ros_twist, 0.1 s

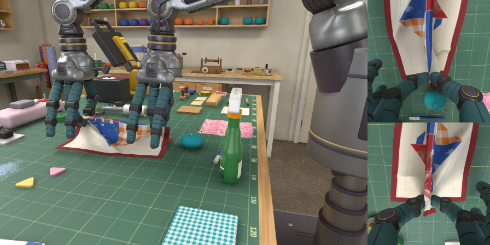R 282 -982 68, -1 3 -100, 100 2 -1, 0, tips 0 -16 232, 37 125 232, 0 11 235, -37 124 232. L 289 -693 75, -1 -6 -100, -100 4 1, 0, tips 0 17 233, 37 -124 233, 0 -11 235, -37 -124 233. Camera 1010 -418 336, -92 -25 -31, -26 97 0

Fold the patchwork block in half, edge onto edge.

right_twist: {linear: {x: 0.006, y: -0.010, z: 0.017}, angular: {x: 0.00, y: 0.00, z: -0.06}}
right_gripper: {position: 0.000}
right_thumb: {thumb_x: 0.000, thumb_y: 0.000, thumb_z: 0.000}
right_index: {index_x: 0.000, index_y: 0.000, index_z: 0.000}
right_middle: {middle_x: 0.000, middle_y: 0.000, middle_z: 0.000}
right_ring: {ring_x: 0.000, ring_y: 0.000, ring_z: 0.000}
left_twist: {linear: {x: 0.001, y: -0.005, z: 0.000}, angular: {x: 0.00, y: 0.00, z: 0.00}}
left_gripper: {position: 0.000}
left_thumb: {thumb_x: 0.000, thumb_y: 0.000, thumb_z: 0.000}
left_index: {index_x: 0.000, index_y: 0.000, index_z: 0.000}
left_middle: {middle_x: 0.000, middle_y: 0.000, middle_z: 0.000}
left_ring: {ring_x: 0.000, ring_y: 0.000, ring_z: 0.000}
